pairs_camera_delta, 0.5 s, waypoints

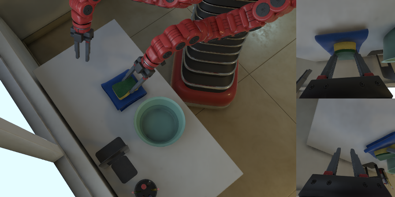R -274 -174 1186, -15 70 70, 95 30 -9, 32. L -82 -57 1195, -58 58 56, 54 80 -27, 49. Camera 1169, 0 -31 -95

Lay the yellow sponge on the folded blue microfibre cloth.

R: position x=+0 y=+0 z=+0 | L: position x=+1 y=+4 z=+11 rotation rx=+0.0 ry=+0.2 rz=+0.4 grip=-1
